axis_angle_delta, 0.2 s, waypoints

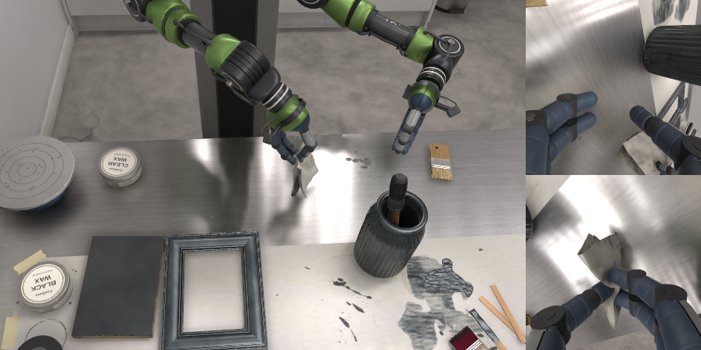R 454 114 111, 14 23 -96, -48 -83 -27, 0, tips 0 -7 145, 12 4 147, -12 4 147. L 425 358 95, 58 -38 -72, 61 -39 69, 32, tips 0 25 146, 12 -24 147, -12 -24 147. Camera 1099 -40 929, -59 8 -81, 8 100 4

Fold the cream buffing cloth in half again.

right position: -1.3 -2.3 -1.5; rotation: 0.88 -0.48 0.00 6.8; thumb: 0.0 2.6 -1.5; index: 0.0 -2.2 -1.2; middle: 0.0 -2.0 -1.1
left position: 0.0 0.0 0.0; gripper: 3.2; thumb: 0.0 0.0 0.0; index: 0.0 -0.1 0.0; middle: 0.0 0.0 0.0
